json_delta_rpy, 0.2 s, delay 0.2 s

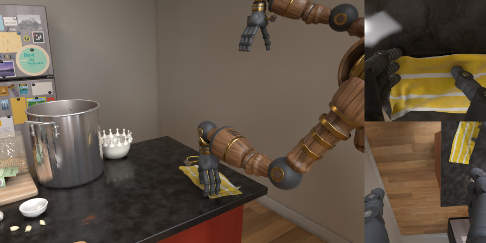R 666 15 1461, 0 0 -100, 0 100 0, 126, tips 0 -75 145, 23 74 147, 0 74 147, -23 74 147. L 576 354 932, -2 1 -100, 96 -28 -2, 80, tips 0 50 145, 23 -43 147, 0 -48 146, -23 -48 146. Camera -248 1031 1514, 79 -54 -28, -56 -83 0

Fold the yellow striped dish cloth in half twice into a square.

{"left": {"position": {"x": -3.0, "y": 1.3, "z": 0.1}, "grip": 0.80, "thumb": {"thumb_x": 0.0, "thumb_y": 2.1, "thumb_z": 0.0}, "index": {"index_x": 0.0, "index_y": -3.0, "index_z": 0.0}, "middle": {"middle_x": 0.0, "middle_y": -2.3, "middle_z": -0.1}, "ring": {"ring_x": 0.0, "ring_y": -3.4, "ring_z": -0.1}}}
